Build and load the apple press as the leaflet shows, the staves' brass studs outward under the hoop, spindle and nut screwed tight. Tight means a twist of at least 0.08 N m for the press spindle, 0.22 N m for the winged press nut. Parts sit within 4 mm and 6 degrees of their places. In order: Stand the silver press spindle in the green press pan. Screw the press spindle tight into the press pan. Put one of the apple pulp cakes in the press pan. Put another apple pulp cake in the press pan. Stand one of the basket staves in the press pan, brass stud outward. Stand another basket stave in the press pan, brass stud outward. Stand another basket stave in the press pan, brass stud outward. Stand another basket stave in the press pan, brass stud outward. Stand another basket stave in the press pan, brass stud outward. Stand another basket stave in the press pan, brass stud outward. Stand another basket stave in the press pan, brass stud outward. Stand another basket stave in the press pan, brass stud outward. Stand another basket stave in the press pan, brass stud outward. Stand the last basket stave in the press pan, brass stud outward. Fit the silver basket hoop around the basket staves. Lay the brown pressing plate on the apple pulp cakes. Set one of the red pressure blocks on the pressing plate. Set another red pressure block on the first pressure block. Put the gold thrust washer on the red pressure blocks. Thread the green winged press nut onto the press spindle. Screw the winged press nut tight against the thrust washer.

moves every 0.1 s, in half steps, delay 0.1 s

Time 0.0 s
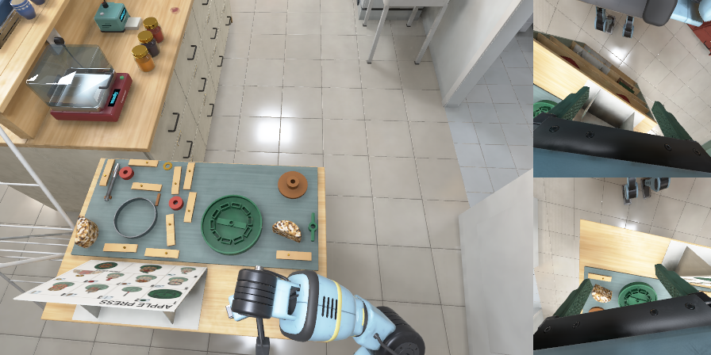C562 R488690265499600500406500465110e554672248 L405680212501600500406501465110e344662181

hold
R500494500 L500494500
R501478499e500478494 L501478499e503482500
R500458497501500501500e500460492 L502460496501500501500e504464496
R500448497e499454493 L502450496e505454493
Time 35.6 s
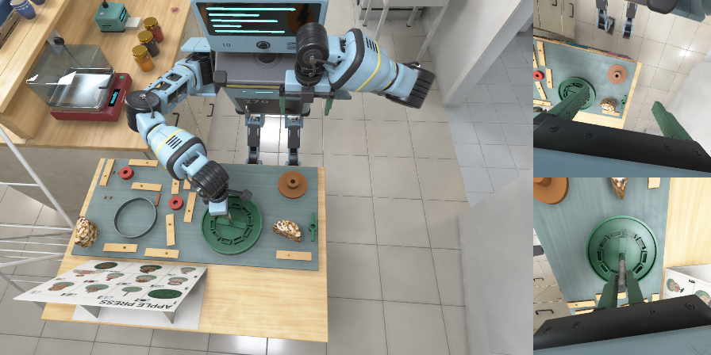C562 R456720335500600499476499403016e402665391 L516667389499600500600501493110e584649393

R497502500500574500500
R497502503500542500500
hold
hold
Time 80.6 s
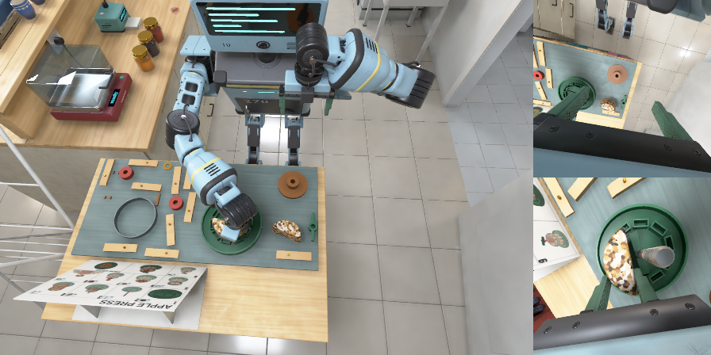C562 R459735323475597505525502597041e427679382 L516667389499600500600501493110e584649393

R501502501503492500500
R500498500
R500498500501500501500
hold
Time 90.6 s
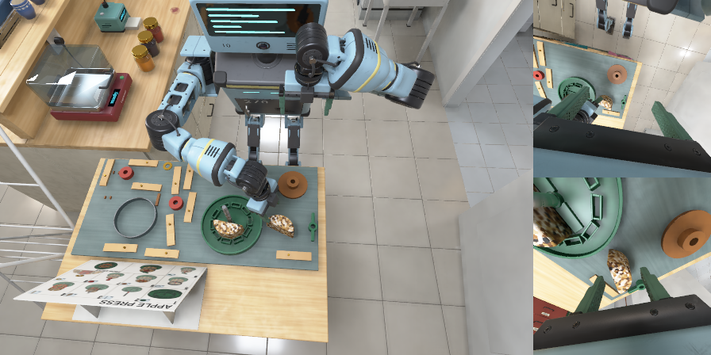C562 R493735339522597488546500589063e414679384 L516667389499600500600501493110e584650393

hold
hold
hold
R503518495
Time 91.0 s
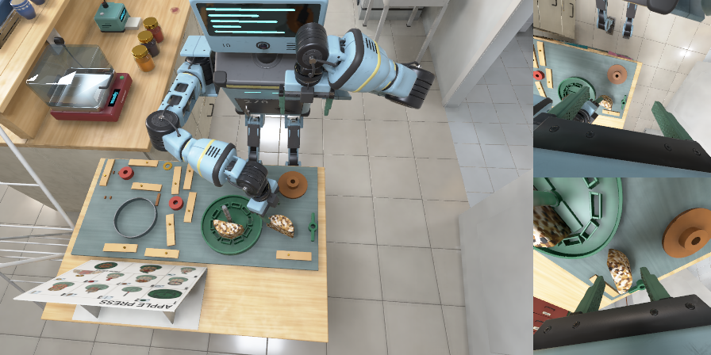C562 R493735339523597488546500589063e413680384 L516667389499600500600501493110e584650393

R506538489
R509546489
R508540491
R506534495499500501500e509512498
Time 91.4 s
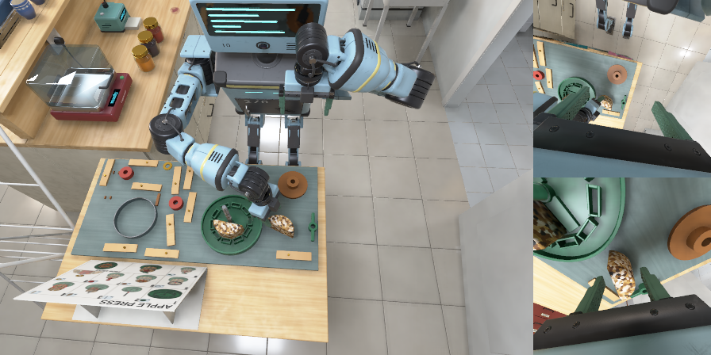C562 R494744336523597488546500589063e416685382 L516667389499600500600501493110e584650393

R503530497499500501460e509508498
R503518497500500500460
R501508499500500500460
R500500500500500500460
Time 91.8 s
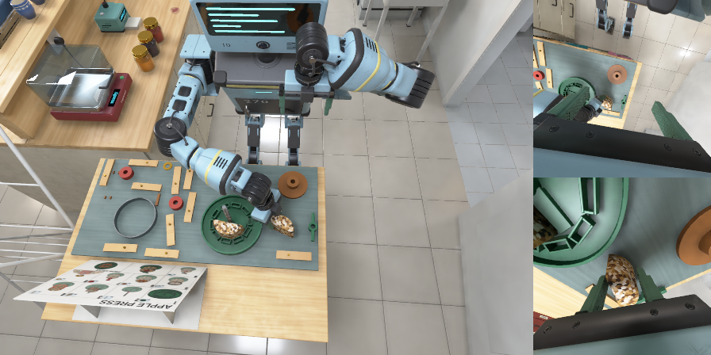C562 R495748336523597488546500589040e417686382 L516667389499600500600501493110e584650393

R500500500500500500490
R500500500500500500490
R500500500500500500490
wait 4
R501478499
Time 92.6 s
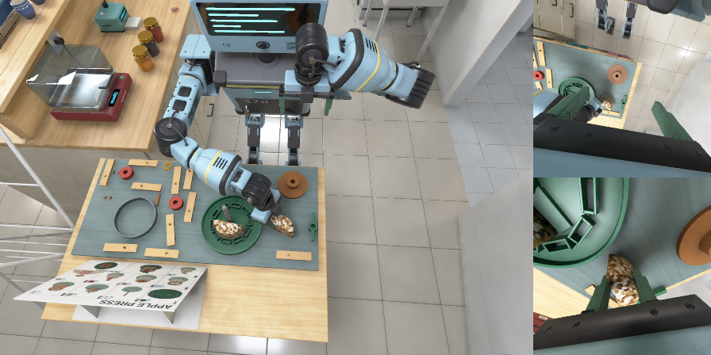C562 R495748336523597488545500589039e417687382 L516667389499600500600501493110e584650393

R504452502
R521428508499498499500
R536418519500496500500e524454506
R539404529500492500500e525448507
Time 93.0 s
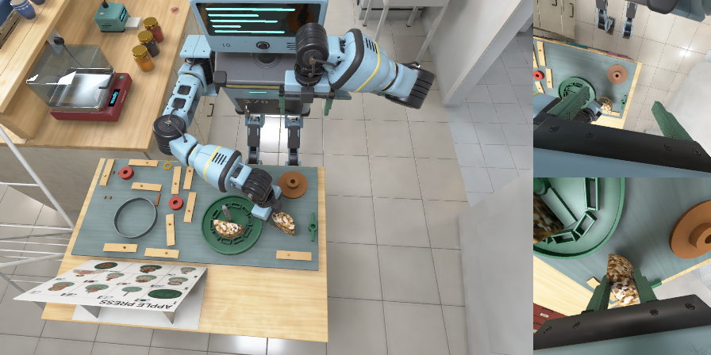C562 R498737337523597489544500590039e420680383 L516667389499600500600501493110e584650393

R529396538500490500500e513446512
R496400547499488499500e482446516
R460414552499488499500e446454521
R422444545500488500500e416472524
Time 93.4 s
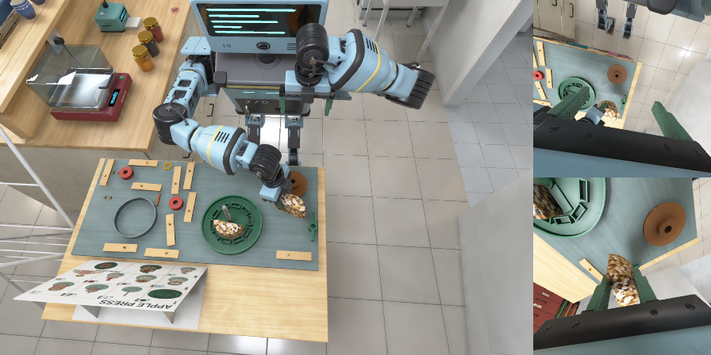C562 R499713348524597490536501593039e416668386 L516667389499600500600501493110e584650393

R397482538503488500500e397498525
R388516522501488499500e394520525
R388540506501488499500e396536528
R393556494500490500500e412540528
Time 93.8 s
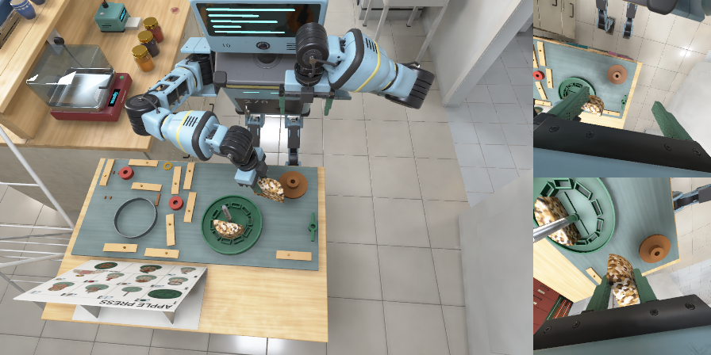C562 R476715353525597493528500596039e394671392 L516667389499600500600501493110e584650393

R400566487500492500500e423544528
R415568482500494500500
R429568478500494500500
R450554480
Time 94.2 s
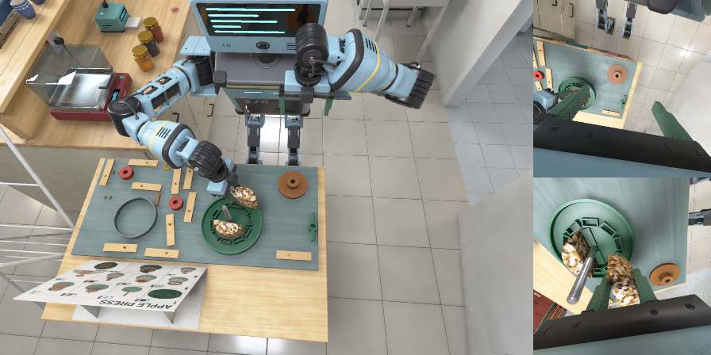C562 R459728350525597494523500597039e381681397 L516667389499600500600501493110e584650393

R465538485500498500500
R482520492
R493508495
hold
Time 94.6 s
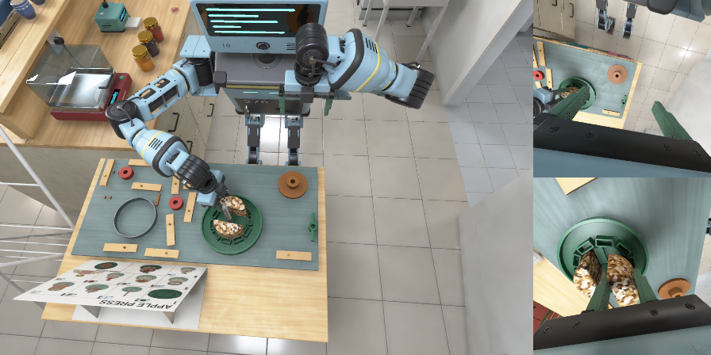C562 R452735347525597494521500598039e378685398 L516667389499600500600501493110e584650393

hold
hold
R499500499
R497502497
R496504496
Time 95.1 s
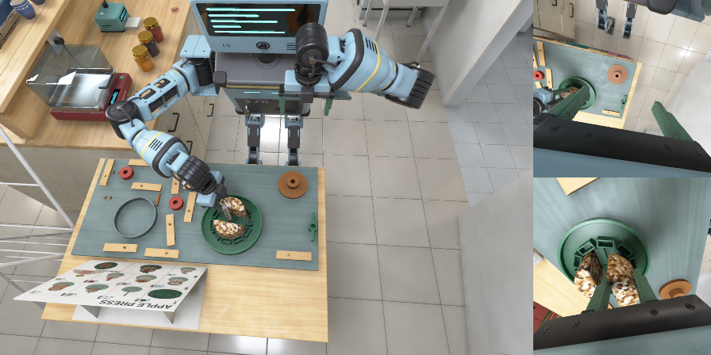C562 R452736346525597494521500598039e378685398 L516667389499600500600501493110e584650393

R496504493500500497500
R495504491
R496504493
R496504496
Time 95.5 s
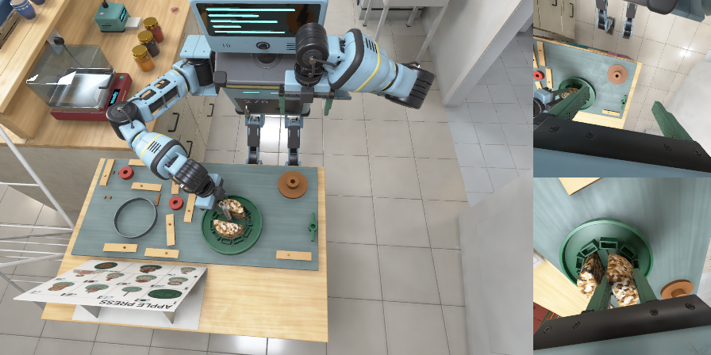C562 R451737345526596495521500598039e378686398 L516667389499600500600501493110e584650393

R497506497
R499508499
R500510500
R500510500
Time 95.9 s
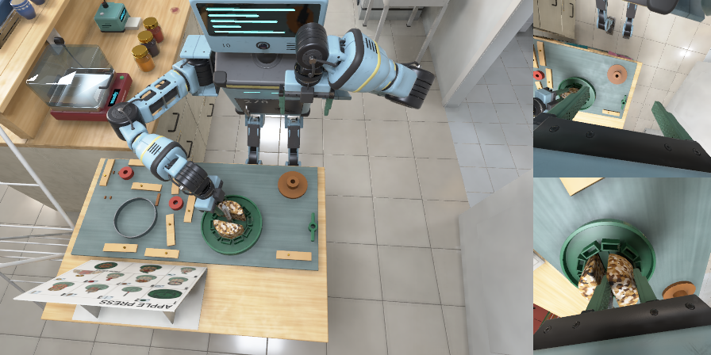C562 R450739344526596495521500598039e378687398 L516667389499600500600501493110e584650393

R501508501
R500506503
R500508503e499498501
R500508503e500498500
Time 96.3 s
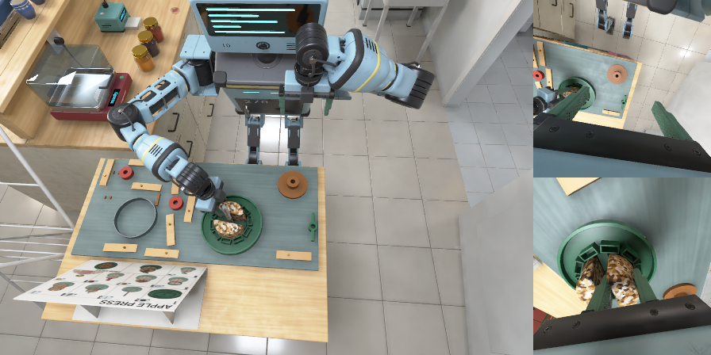C562 R450741345526596495521500598039e378688398 L516667389499600500600501493110e584650393

R501508501e501500499
R500508500
R499508499
R499508499
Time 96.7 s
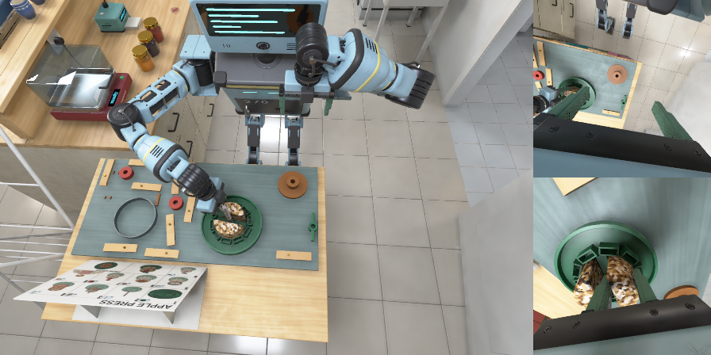C562 R450743345526596495521500598039e378688398 L516667389499600500600501493110e584650393

R500510500
R500506500
R500498500
hold
hold
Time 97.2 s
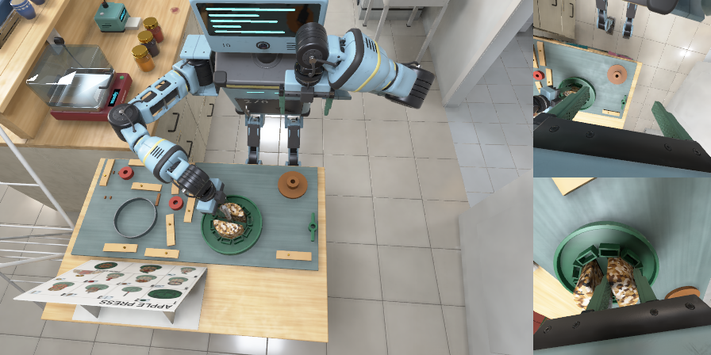C562 R450744345526596495521500598039e378688398 L516667389499600500600501493110e584650393

hold
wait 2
R500500500500500500514
R500500500500498500511
hold
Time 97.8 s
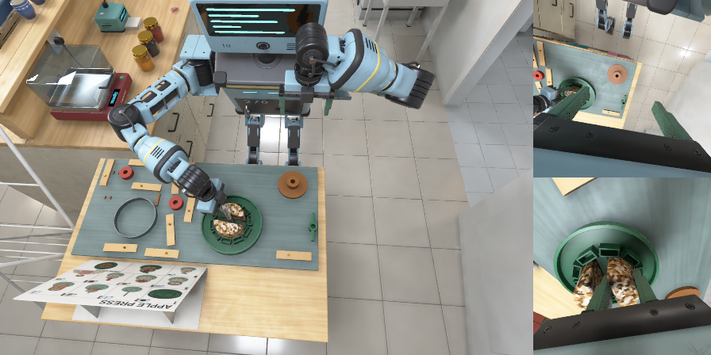C562 R451744345526597495521500598049e378688398 L516667389499600500600501493110e584650393

hold
hold
R497490500
R491472502
R484460501501500504500
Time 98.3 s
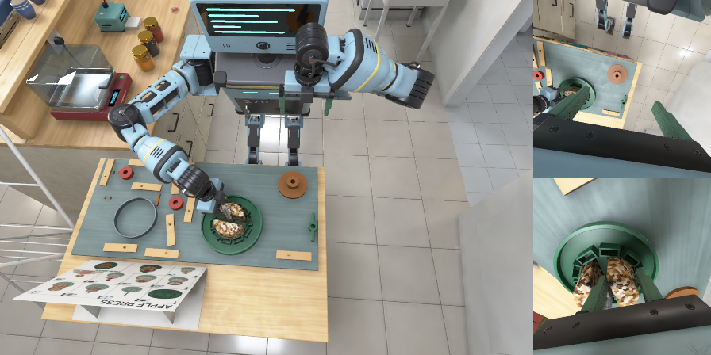C562 R450742345526596495520500598050e377687398 L516667389499600500600501493110e584650393

R477458499502498514500
R452464489504496529500
R417474473505494541500e522460491
R392486460506494546500e522468491
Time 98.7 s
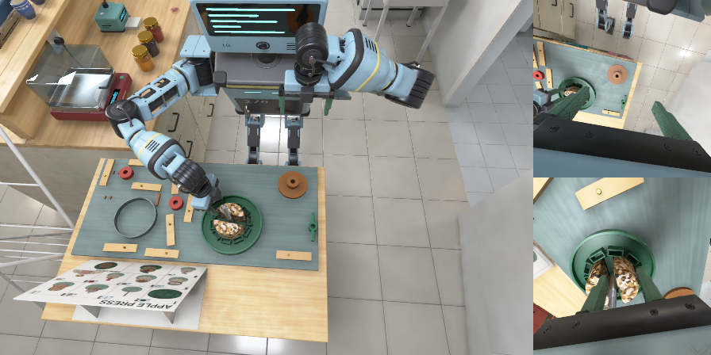C562 R439733342507600498518501598050e380681398 L516667389499600500600501493110e584650393

R379496455505494544492e516480494
R377506452503494540500e512494492
R376510448504494537500e513496494
R377516449505494536500
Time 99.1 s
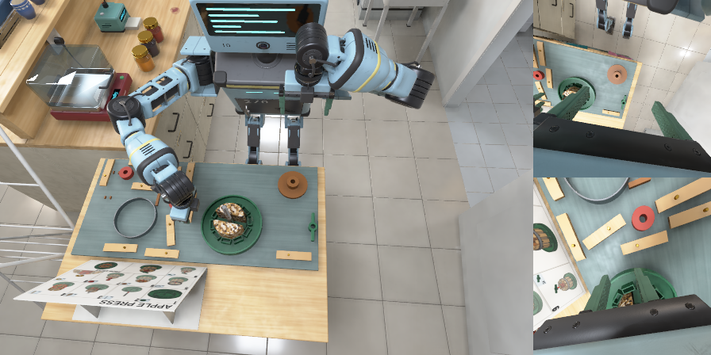C562 R413734332477597501513502599042e383678396 L516667389499600500600501493110e584650393

R378518448504494534500
R380524449502494536500
R380528449502494538500
R387532451505494541500e540530475
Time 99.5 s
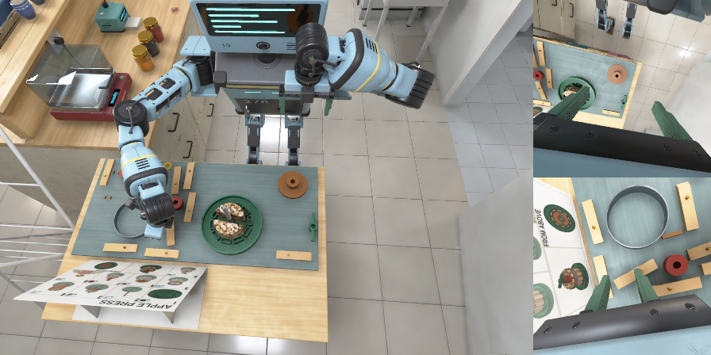C562 R386738321453588503509501600042e388682392 L516667389499600500600501493110e584650393

R398536455505492544500e547534474
R424534466502492541500
R452528479502494536500
R475522490501496526500
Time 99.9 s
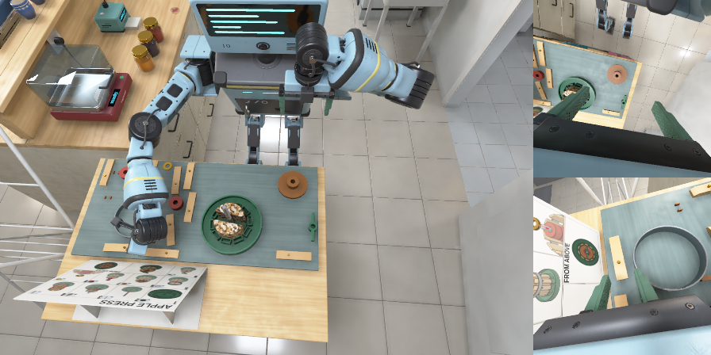C562 R371744314432573503505500600042e397690387 L516667389499600500600501493110e584650393

R490512495501496513500
hold
hold
hold
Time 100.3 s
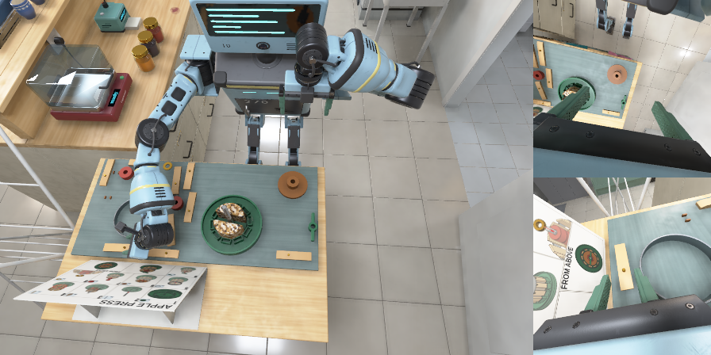C562 R368746314426567503503499600042e398692386 L516667389499600500600501493110e584650393

R492518500499502501500
R484534501
R481538503
R481534503
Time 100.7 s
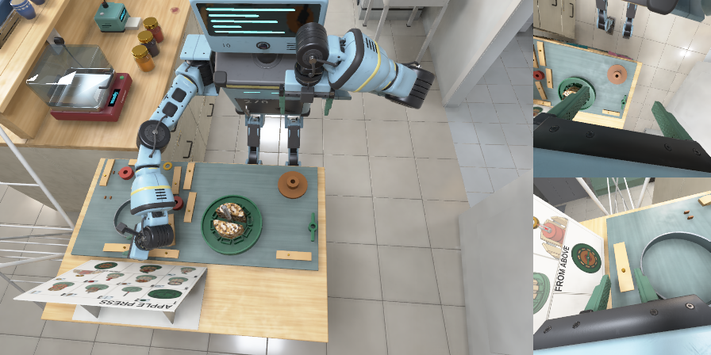C562 R366752314426567503504500600042e398695386 L516667389499600500600501493110e584650393

R483530502
R486526499500500500460
R492516500499500501460
R497508500500500500460
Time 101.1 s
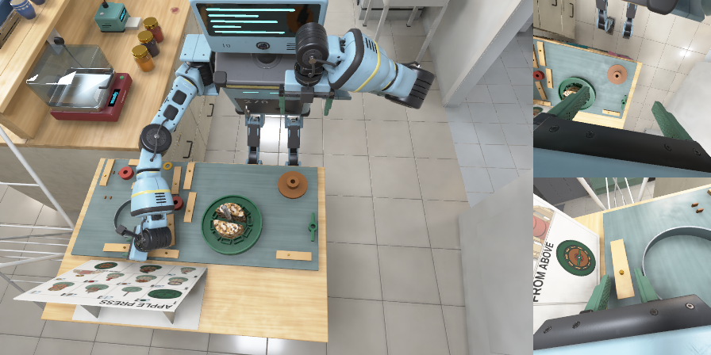C562 R363757314425566503504500600028e398699386 L516667389499600500600501493110e584650393

R500500500500500500472
R500500500
hold
hold
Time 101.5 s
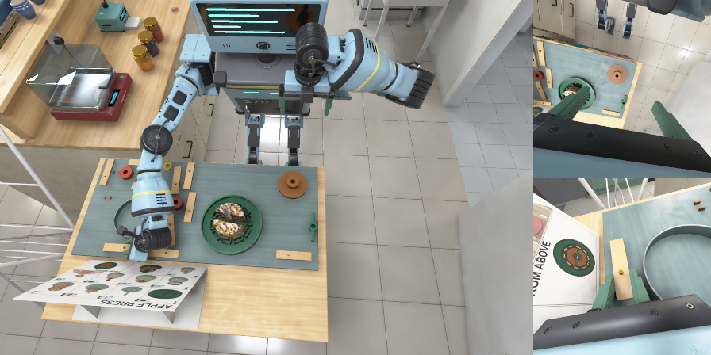C562 R363757314425566503504500600027e398699386 L516667389499600500600501493110e584650393

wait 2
R500476500499502499500
R504450502493506495500
R522434510478522482500e466442517
R544430522463536471500e452430524
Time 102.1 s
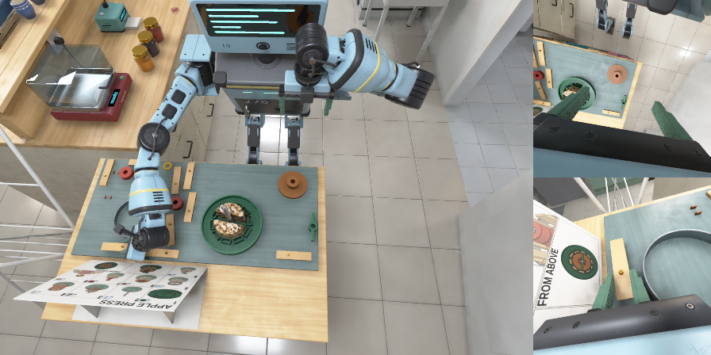C562 R365749315430571503512508599027e394692388 L516667389499600500600501493110e584650393

R570430534457542466500e441428536
R590434543459542467500
R602444548464538468500
R608450549465534472500
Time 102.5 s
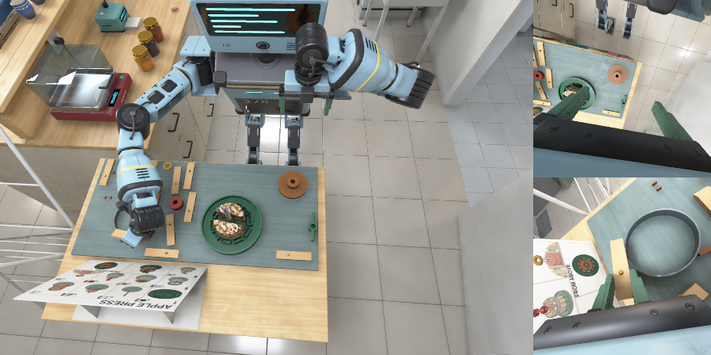C562 R383734323449586496544530585027e382679396 L516667389499600500600501493110e584650393

R609456550468534473500
R610460552469532474500e479474524
R612466550469532474500e488478516
R615468550469530474500e495482510
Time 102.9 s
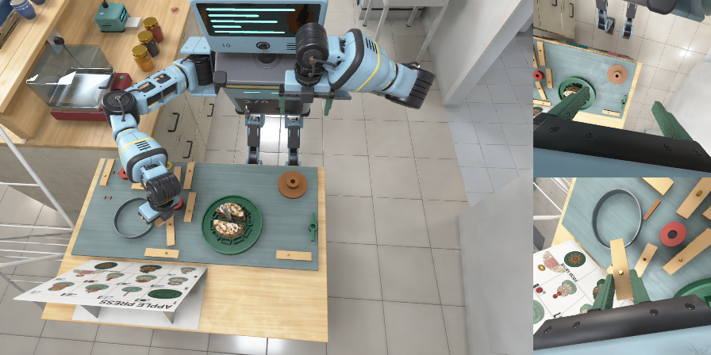C562 R403726333461591485565538566027e377674402 L516667389499600500600501493110e584650393

R615472550470530473500e503486503
R616476552470530473500e510482499
R618484551468532473500
R618486548466534471500
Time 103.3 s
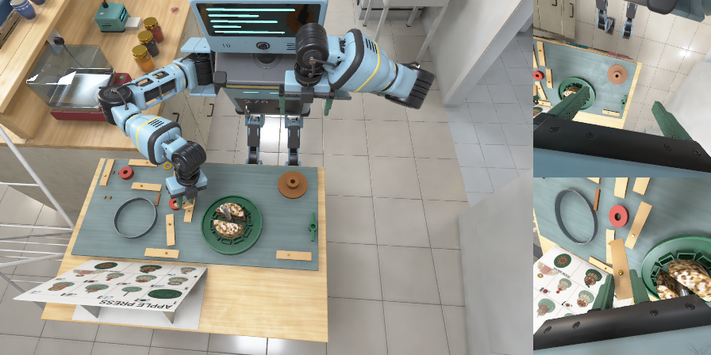C562 R428720344474592471584536540027e379670402 L516667389499600500600501493110e584650393

R617496543464538468500
R610504539459540467500
R592516528458540465500e543500473
R570524515459540467500
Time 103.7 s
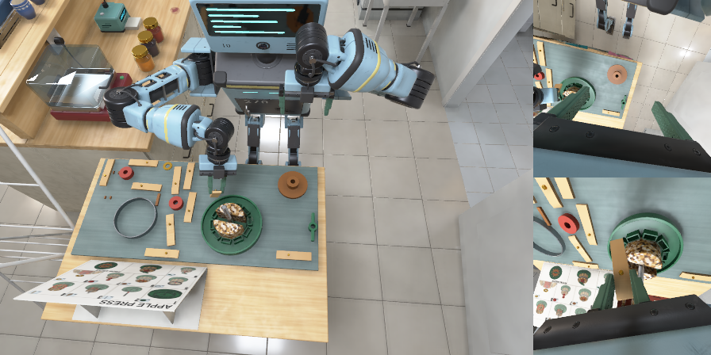C562 R455721353484584447598518500027e387670396 L516667389499600500600501493110e584650393

R541528504468534473500
R519526497476524479500
R506518495485512489500
R500508497493506495500
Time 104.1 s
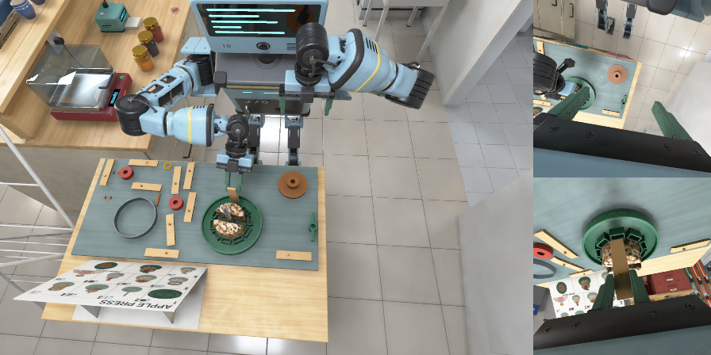C562 R460726353486575435598501480027e392674392 L516667389499600500600501493110e584650393

hold
hold
R497506500
R495510497501498501500
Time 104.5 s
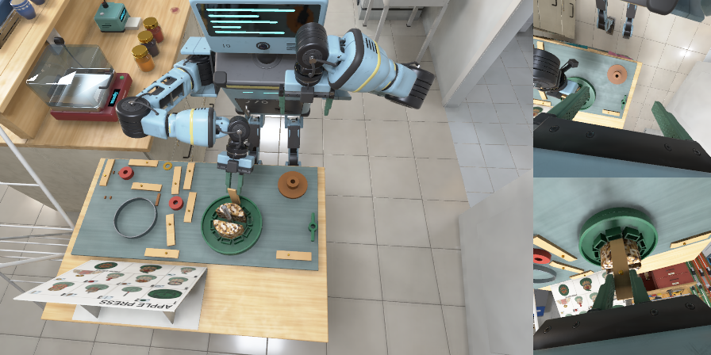C562 R460726353485574434598500478027e392674392 L516667389499600500600501493110e584650393

R495510497
R497506500
hold
R500500500
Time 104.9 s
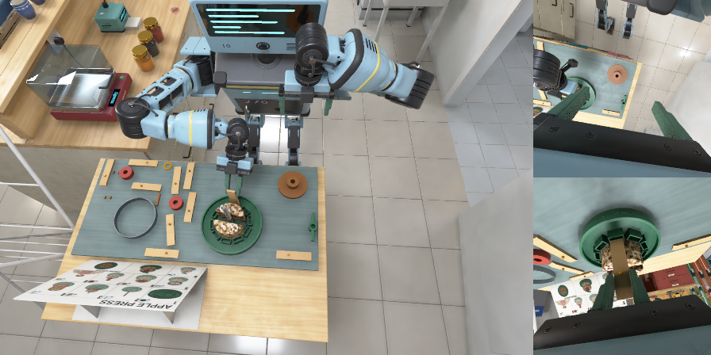C562 R459728352486574435598501479027e391675392 L516667389499600500600501493110e584650393

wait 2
R499502499499500499500
R499504499497500500500
R500506500
R500508500
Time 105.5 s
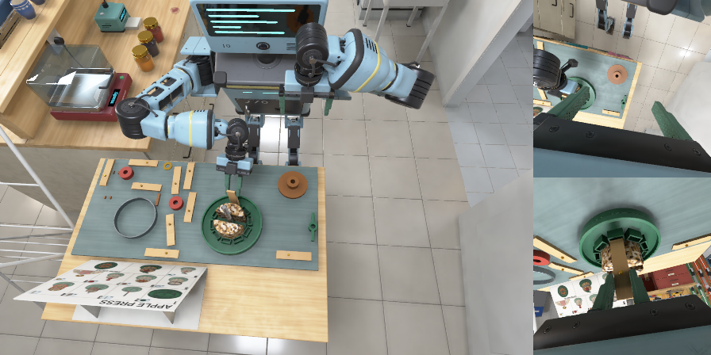C562 R459729352486573434598500479027e391676392 L516667389499600500600501493110e584650393

R500508500
R500510500
R500510500
R500510500
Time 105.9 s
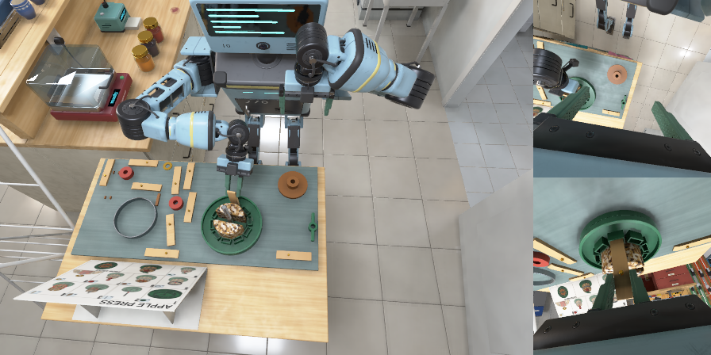C562 R459731352486573434598500479027e391677392 L516667389499600500600501493110e584650393

R500510500
R500510500e501502499
R500510500e501500499
R501510499e500502497
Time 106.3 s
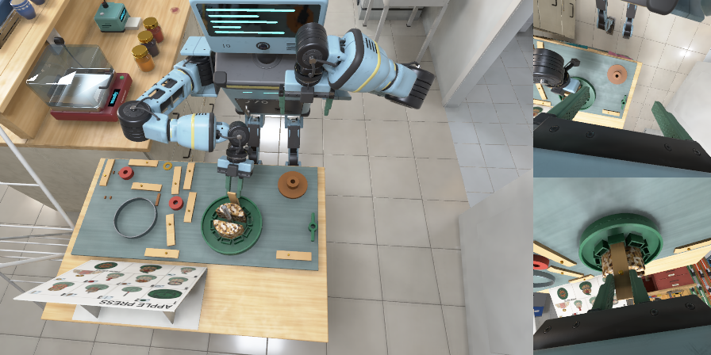C562 R459733352486573434598500479027e391678391 L516667389499600500600501493110e584650393

R500510497e501504499
R499510499e501504499
R499506499
R500504500
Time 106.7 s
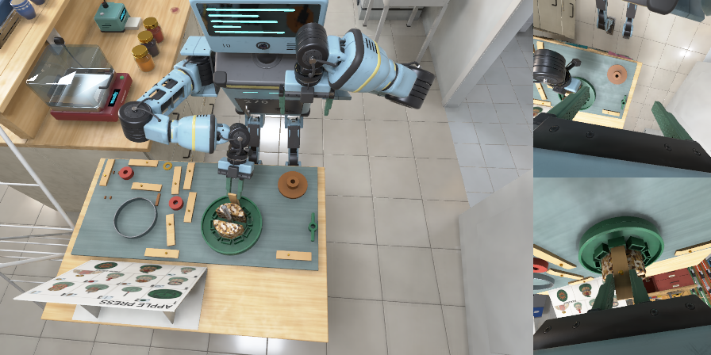C562 R459735352486573434598500479027e392678391 L516667389499600500600501493110e584650393

hold
hold
R500500500 Le503494506
hold
hold
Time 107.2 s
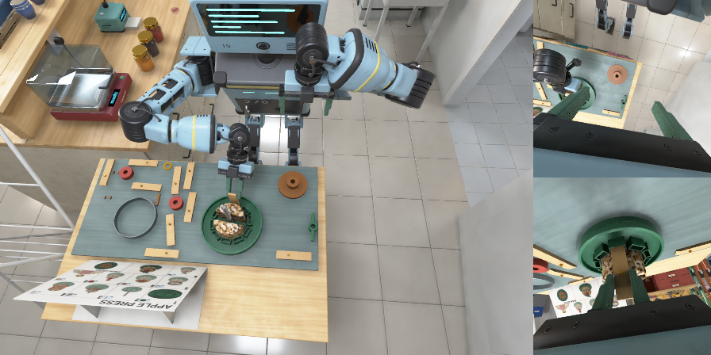C562 R459735352486573434598500479027e392678391 L516667389499600500600501493110e584649394

hold
R500500500500500500515
R500500500500500500507
hold
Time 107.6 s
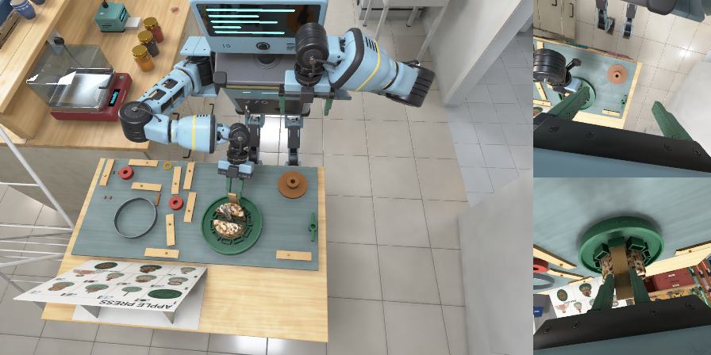C562 R459735352486573434598500479034e392678391 L516667389499600500600501493110e584649394

hold
R500496503
R502482509
R502468520501500499500
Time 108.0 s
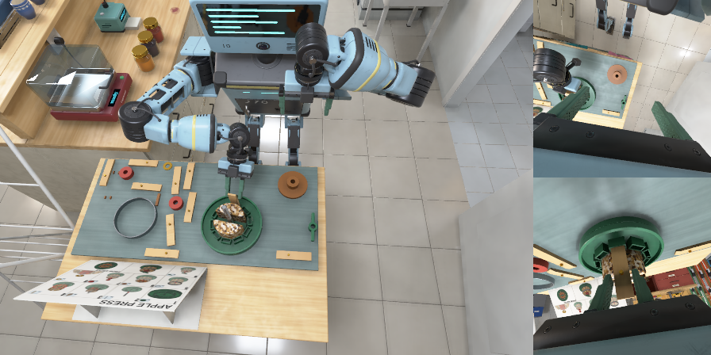C562 R460732354486573434598500479034e392677391 L516667389499600500600501493110e584649394

R499464535507500499500
R489464550519498497500
R469464568533496495500
R445470573546496494500e428484551
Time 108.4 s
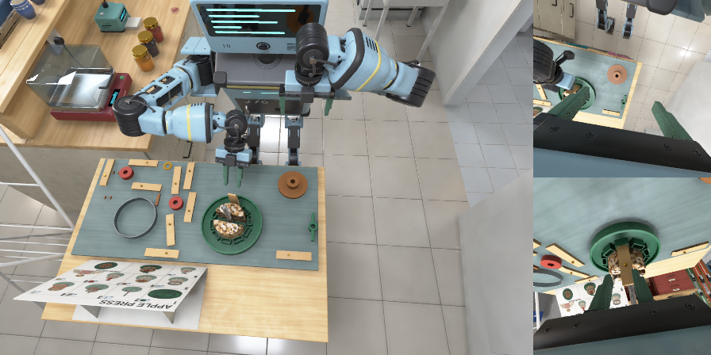C562 R455724366489585448598501481034e386673396 L516667389499600500600501493110e584649394

R413484556556494493500e408502568
R395502527560494492512
R391520495557494492500
R397534469550494493500
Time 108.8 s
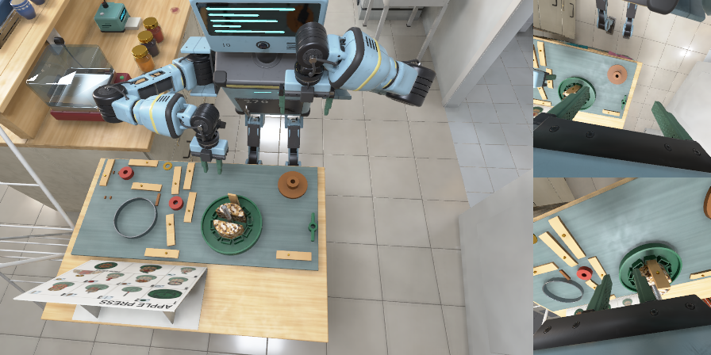C562 R433726370496599486599502487046e367678410 L516667389499600500600501493110e585649394

R408542451546494494500
R422548443544496495500
R438550437540496497500
R456550435534496496500
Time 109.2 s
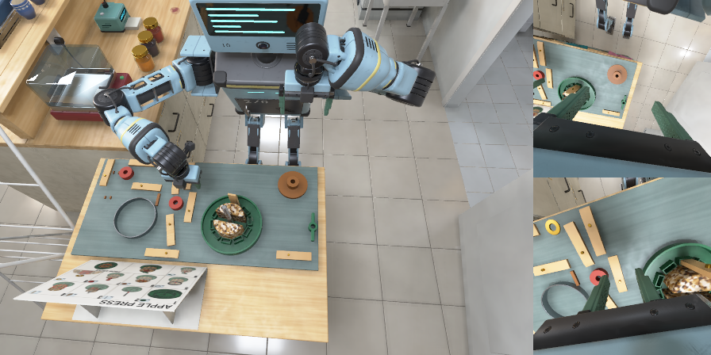C562 R419734359501599515600501490046e367686408 L516667389499600500600501493110e584649394

R471548437530496497500e553522445
R483542442526496499500e558516448
R494532454518498500500
R500522467511498501500
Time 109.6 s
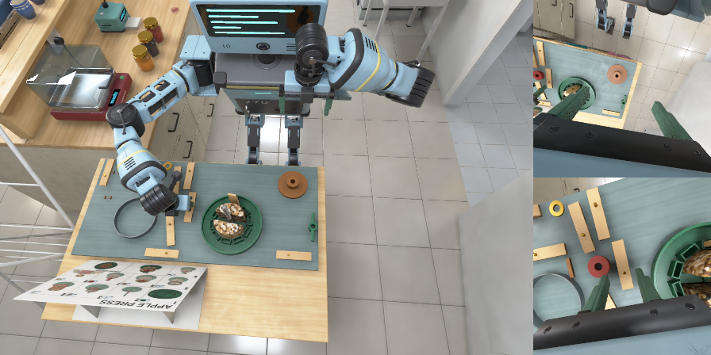C562 R414743347503594534600499493046e378690397 L516666389499600500600501493110e584649394

R501514483
R500506492501500501500
R500502497
hold
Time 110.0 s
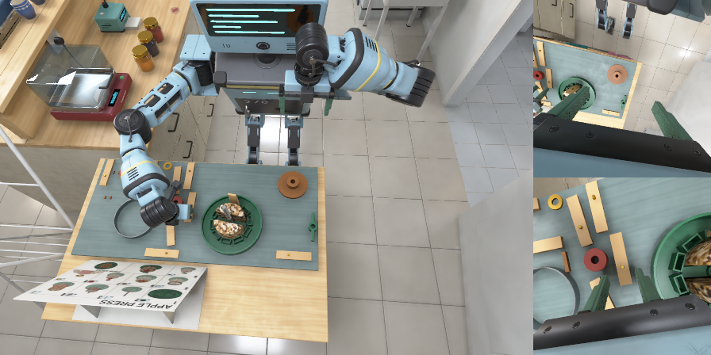C562 R414745345503593537600500493046e382691395 L516667389499600500600501493110e584649394

hold
R500520506
R501540510
R499546511499500499500
